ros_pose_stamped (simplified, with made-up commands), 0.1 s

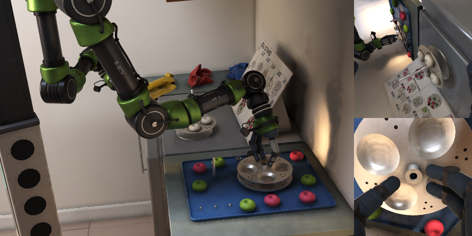R 562 -302 929, 0 0 -100, -5 100 0, 30, tips 0 -24 145, 12 23 146, -12 23 146. L 345 298 986, 18 -92 -35, 30 39 -87, 126, tips 0 75 145, 12 -74 147, -12 -74 147. Base. Camera -230 -1378 1704, 38 82 -42, 89 -45 -7
right_pose: {position: {x: 0.5617, y: -0.3019, z: 0.9285}, orientation: {x: 0.027, y: -1.000, z: 0.001, w: 0.000}}
right_gripper: {position: 0.0298}
right_thumb: {thumb_x: 0.0000, thumb_y: -0.0241, thumb_z: 0.1453}
right_index: {index_x: 0.0115, index_y: 0.0229, index_z: 0.1465}
right_middle: {middle_x: -0.0115, middle_y: 0.0228, middle_z: 0.1462}
left_pose: {position: {x: 0.3451, y: 0.2983, z: 0.9857}, orientation: {x: 0.076, y: 0.818, z: -0.547, w: 0.160}}
left_gripper: {position: 0.1261}
left_thumb: {thumb_x: 0.0000, thumb_y: 0.0752, thumb_z: 0.1454}
left_index: {index_x: 0.0115, index_y: -0.0741, index_z: 0.1465}
left_middle: {middle_x: -0.0115, middle_y: -0.0741, middle_z: 0.1465}
base: {forward: 0.0000, left: 0.0000, turn_left: 0.000}

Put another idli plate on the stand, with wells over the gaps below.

right_pose: {position: {x: 0.5627, y: -0.3007, z: 0.9208}, orientation: {x: 0.028, y: -1.000, z: 0.001, w: 0.000}}
right_gripper: {position: 0.0301}
right_thumb: {thumb_x: 0.0000, thumb_y: -0.0241, thumb_z: 0.1455}
right_index: {index_x: 0.0115, index_y: 0.0234, index_z: 0.1463}
right_middle: {middle_x: -0.0115, middle_y: 0.0223, middle_z: 0.1462}
left_pose: {position: {x: 0.3451, y: 0.2983, z: 0.9857}, orientation: {x: 0.076, y: 0.818, z: -0.547, w: 0.161}}
